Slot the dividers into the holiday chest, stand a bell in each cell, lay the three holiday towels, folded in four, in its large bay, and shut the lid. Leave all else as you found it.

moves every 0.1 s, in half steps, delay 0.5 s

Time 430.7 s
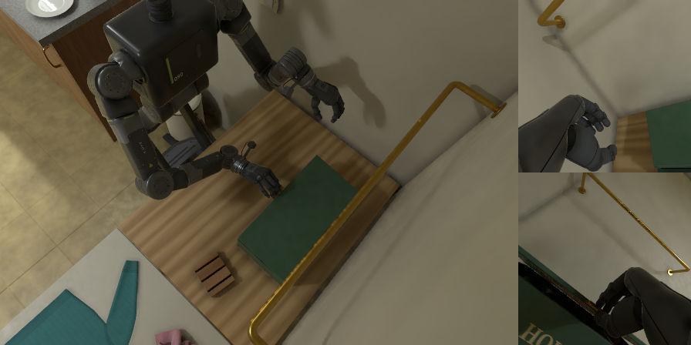C565 R538787365567547442540412476003t515534624i521552625m504551624r488549621l472549609e437756357 L576736413525594478410531532030t515476624i521431626m504431625r487430622l473429610e530762476

R495506503
R495506503
R496506505
R496506505500502500500
R493506504499500498500
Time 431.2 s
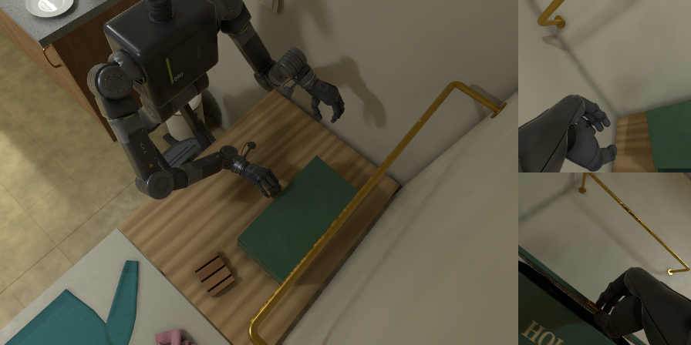C565 R537788365567546442540412476003t515534624i521552625m504551624r488549621l472549609e437757357 L576736413525594478410531532030t515476624i521431626m504431625r487430622l473429610e530762476

R495506503
R495508503
R495506503499502498500
R496506502
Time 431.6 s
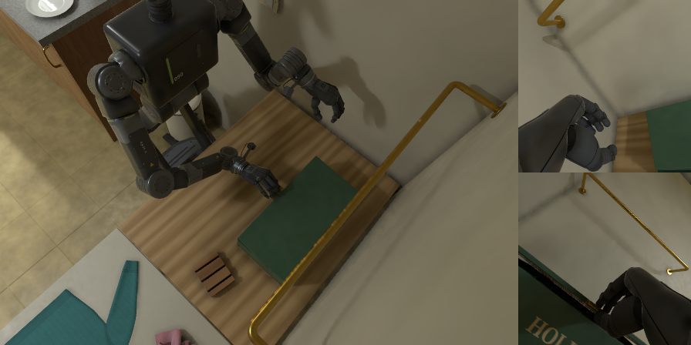C565 R537790365568545442539411476003t515534624i521552625m504551624r488549621l472549609e437758359 L576736413525594478410531532030t515476624i521431626m504431625r487430622l473429610e530762476

R496506502
R496506502498500501500
R496508502
R496508502500500500500i500495498m500497499
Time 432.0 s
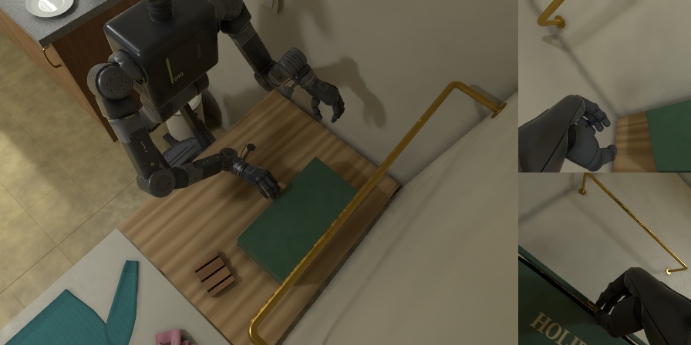C565 R537792365568544442538411477003t515534624i521552625m504551625r488550621l472549609e437759360 L576736413525594478410531532030t515476624i521431626m504431625r487430622l473429610e530762476

R496508500
R498496501
hold
hold
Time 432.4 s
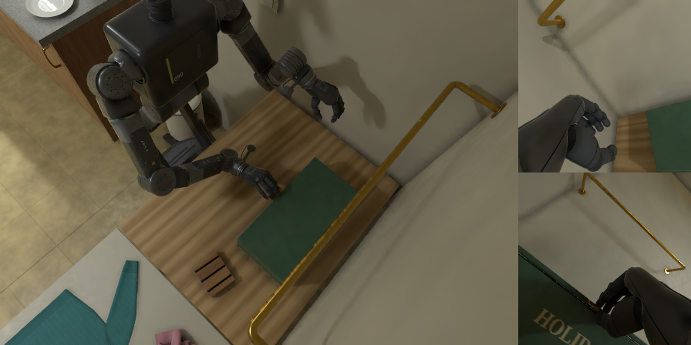C565 R537793365568543441537410478003t515533624i521552625m504551625r488550621l472549609e438759361 L576736413525594478410531532030t515476624i521431626m504431625r487430622l473429610e530762476

R497498499500500500500
hold
hold
R491500505t500509497i499496498m500497499
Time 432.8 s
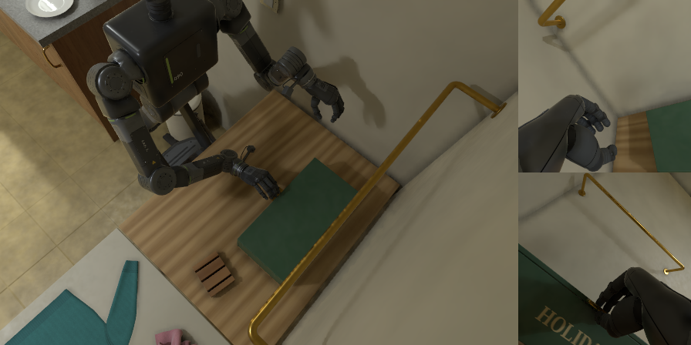C565 R537794365568542441537410478004t515534624i521553625m504552625r488550621l472549609e438759361 L576736413525594478410531532030t515476624i521431626m504431625r487430622l473429610e530762476

R486502508t500502500i500499500m500499500
R482502512t500499500i500501500m500501500r500501500l500501500
R479502516i500499500m500500499
R481500515t500499500i500500499m500500499r500501500l500502500
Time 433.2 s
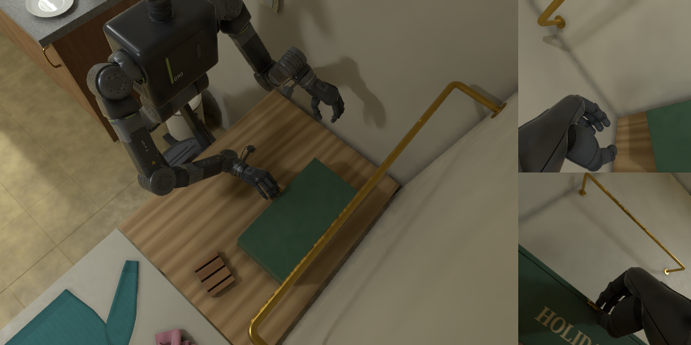C565 R537794365568542441537410478004t515534624i521553625m504552625r488550621l472549609e438759361 L576736413525594478410531532030t515476624i521431626m504431625r487430622l473429610e530762476

R484500513i500498499m500499499r500499500l500501500
R484498513t500496500i500503499m500503500r500504500l500504500
R484498513t500497500i500506500m500506500r500508500l500506500
R485496510t500493500i500511500m500511500r500514500l499515500
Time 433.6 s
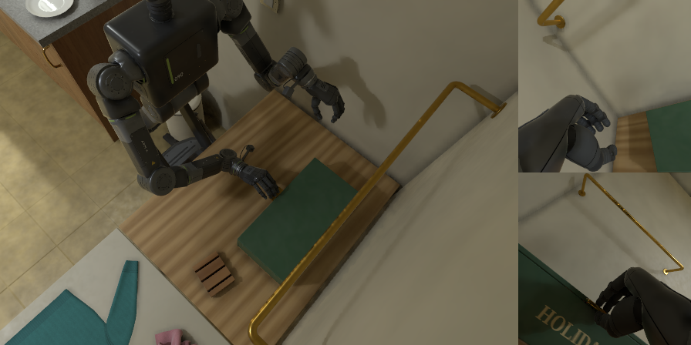C565 R535794367568542441537410478006t515534624i522555626m504554626r488551622l472550609e436760361 L576736413525594478410531532030t515476624i521431626m504431625r487430622l473429610e530762476

R486494512t500498500i500505500m500505500r500508500l500508500
R486494512t500494500i500507500m500508500r500509500l500509500
R486496512t501490500i500510500m500510500r500511500l501511500
R490496507i500511500m500511500r500511500l501513500
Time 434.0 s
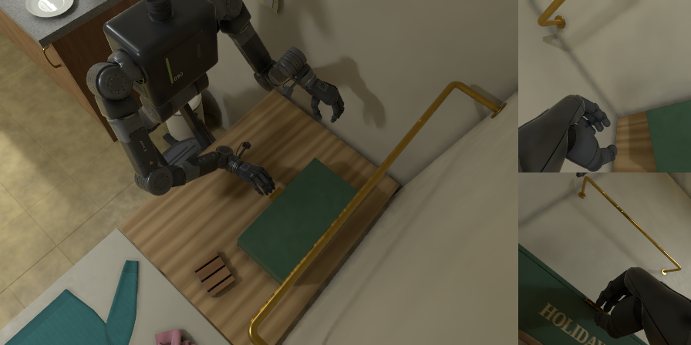C565 R532794370568543441537410478009t515531624i521556625m504555625r488552621l472553609e434761362 L576736413525594478410531532030t515476624i521431626m504431625r487430622l473429610e530762476

Rt500495500l501510500
hold
hold
hold
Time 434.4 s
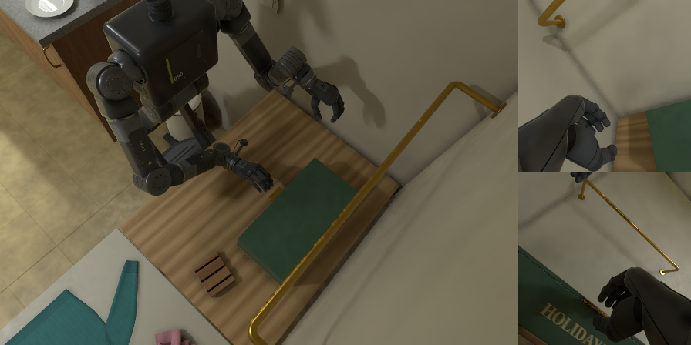C565 R529793372568542441537410478024t515526624i521565625m504565625r488565621l472565609e433762362 L576736413525594478410531532030t515476624i521431626m504431625r487430622l473429610e530762476

hold
hold
R500500500
hold
hold
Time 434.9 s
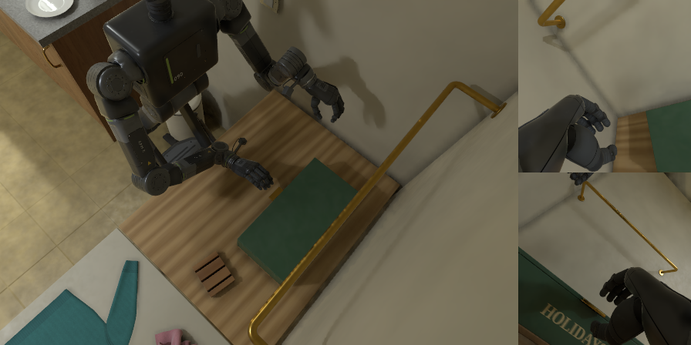C565 R528793373568542441537410478040t515519624i522574625m504574625r488574622l473577610e432762362 L576736413525594478410531532030t515476624i521431626m504431625r487430622l473429610e530762476

hold
R490484499505498504500t500496500i499504500m500505500r499505500l500505500 L493498504t500506500i500495500m500494500r500494500l500494500
R478468498508498511500t500498500i499503500m500503500r499503500l500503500e482484467 L486500508499498498500t500503500i500497500m500497500r500497500l500497500
R468454495511498517500t500492500i500508500m500508500r500508500l500507500 L480502509498498496500t500508500i500493500m500493500r500493500l500492500
R462448493512498518500t500498500i500502500m500502500r500502500l500502500 L475506509496498497500t501502500i500498500m500498500r500498500l500498500
R461442491513498520500t500493500i500506500m500506500r500507500l500506500 L475506509496498497500t501507500i500493500m500493500r500493500l500493500
R465440490514498522500t500498500i500501500m500502500r500502500l500501499 L475506509496498497500t500502500i500498500m500498500r500498500l500499499
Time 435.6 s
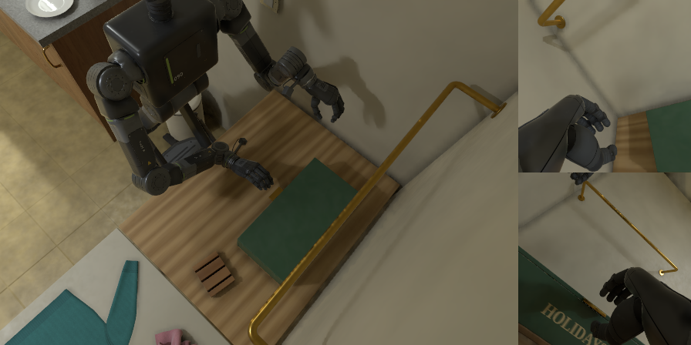C565 R528793373568543441537410478041t515519624i522574625m504574625r488574622l473577610e432761361 L576736413525594477410531532030t515476624i521430626m504431625r487430622l473428610e529762476

R469442485516498521500t500493500i500507500m500507500r500507500l500506499e474464457 L477506508t500507500i500493500m500493500r500493500l500493499
R472442481516498521500t500499500i500502500m500502500r500501500l500501500e479460457 L476510506499498498500t500502500i500499500m500499500r500498500l500498500
R472442479514498522500t500494500i500507500m500506500r500506500l501503500e481460460 L477510503497498499500t500507500i500493500m500494500r500493500l500494500
R472442479513498520500t500498500i500502500m500501500r500501500l500501500e482460462 L475510504497498499500t500502500i500498500m500499500r500498500l500499500
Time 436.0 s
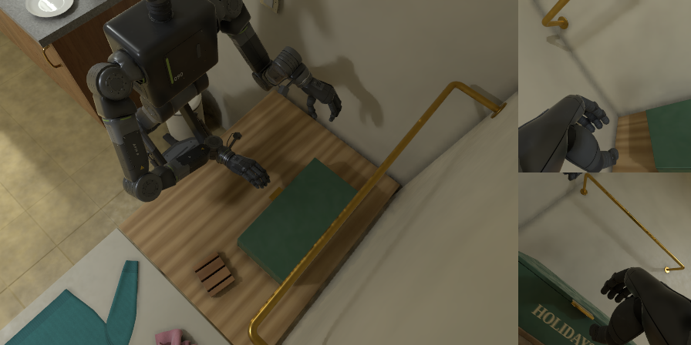C565 R521784372563556446548417471052t515513624i521580625m504580625r488581622l473583610e424756352 L572737415527593476411534530042t515482624i521424626m504424625r487424622l473422610e526765479

R474444478512498518500t500493500i500507500m500507500r500507500l500506498 L475508504498498496500t500507500i500493500m500493500r500493500l500494499
R478450480511498517500t500498500i500501500m501502500r500502500l500503499 L477508503t500502500i500499500m500498500r500499500l500498500
R483462486509498513500t500493500i500506500m501507500r500507500l500506498 L483506502497498499500t500507500i500494500m500493500r500494500l500493499
R488474491506500511500t500489500i500510500m500510500r500510500l500508497 L488504502t500510500i500490500m500490500r500490500l500492497
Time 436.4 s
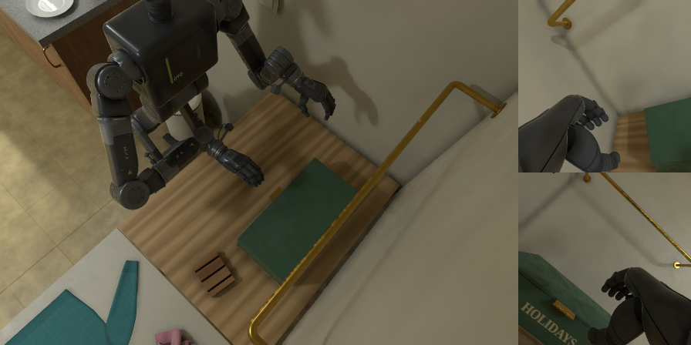C565 R514773369554571455561430463062t515509624i521585625m504586625r487586622l472588609e419749343 L567739416529592475411535528053t515487624i521419626m504419625r487418622l472416609e522767481

R494486494503500505500t501485499i500514499m500515500r500514500l499512494 Lt500515500i500485500m500485500r500487499l500488495
R499494498i500510499r500509500 Lt500516499i500485499m500484500r500485499l500489494
Ri500505499r500506500 Li500490498r500489500l500493496
Lr500494500l500496498
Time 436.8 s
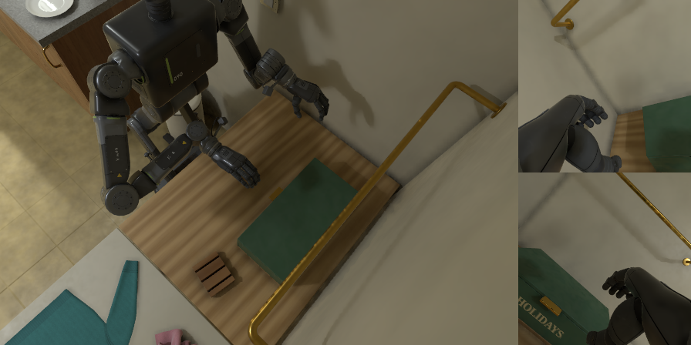C565 R509762365545581462570442458072t515504624i521590625m504591625r487591622l473592608e416741337 L562740417531591474411537526063t515492624i521414626m504414625r487413622l472411609e518769483

Lr500498500l500500501
Ll500501501
Ll500499500
hold
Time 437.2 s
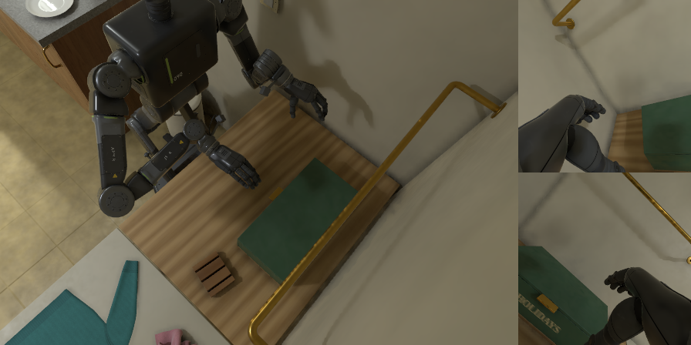C565 R507760364542583464572445457096t515489623i521605624m504605625r487604622l472601604e416740336 L561741417531591473411537525096t515510624i521397625m504397625r487397621l472398603e517770484

hold
hold
hold
L501500502
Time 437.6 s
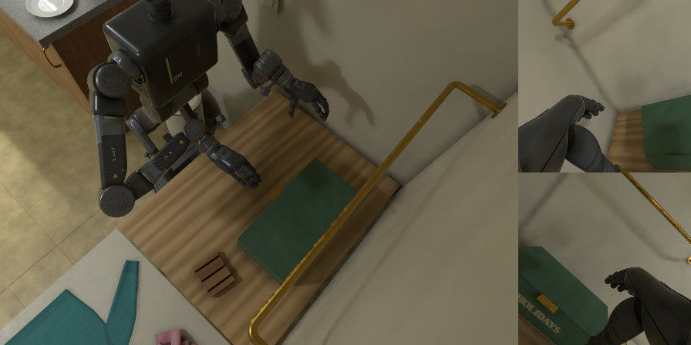C565 R507760364542583464572445457096t516488623i521606624m504606625r487607622l472602604e416740336 L561741417531591473411537525096t515512623i521394624m504394625r487394622l472397603e517770484

hold
hold
hold
hold
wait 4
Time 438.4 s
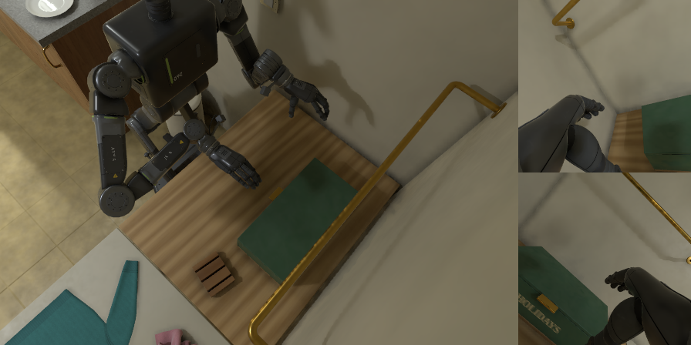C565 R507760364542583464572445457096t516488623i521606624m504606625r487607622l472602604e416740336 L561741417531591473411537525096t515512623i521394624m504394625r487394622l472397603e517770484

hold
hold
hold
hold
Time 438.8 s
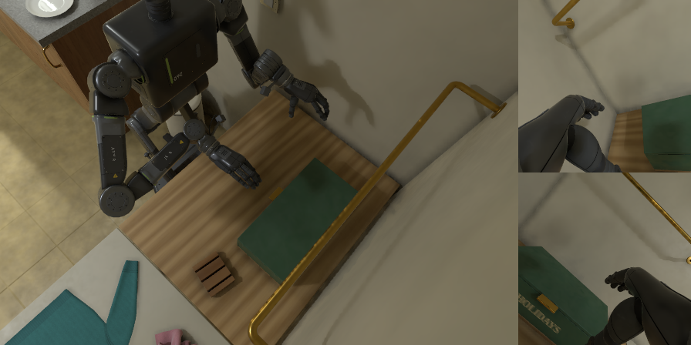C565 R507760364542583464572445457096t516488623i521606624m504606625r487607622l472602604e416740336 L561741417531591473411537525096t515512623i521394624m504394625r487394622l472397603e517770484

hold
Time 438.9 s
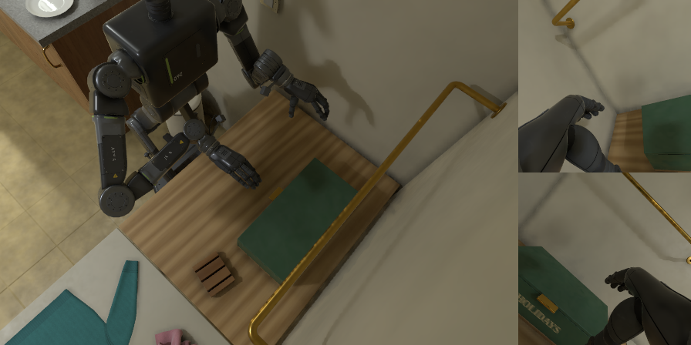C565 R507760364542583464572445457096t516488623i521606624m504606625r487607622l472602604e416740336 L561741417531591473411537525096t515512623i521394624m504394625r487394622l472397603e517770484

hold
hold
hold
hold
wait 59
done
